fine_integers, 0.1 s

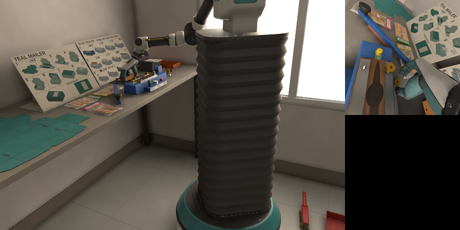R 479 -436 820, 0 0 -100, 93 38 0, 38, tips 15 20 124, 23 73 126, 6 73 125, -10 40 66, -22 40 59. Base. Camera 397 1229 1277, -9 -92 -38, -99 12 -5
47938,-43613,82040,-17530,-26053,47,3786,1524,2030,12434,2330,7290,12572,641,7342,12519,-967,4040,6589,-2156,3953,5915,0,0,0

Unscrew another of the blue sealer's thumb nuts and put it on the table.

47540,-43613,85628,-18328,-25483,37,3758,1541,1979,12434,2328,7297,12570,637,7379,12520,-968,4051,6548,-2140,3954,5920,-10,-7,2
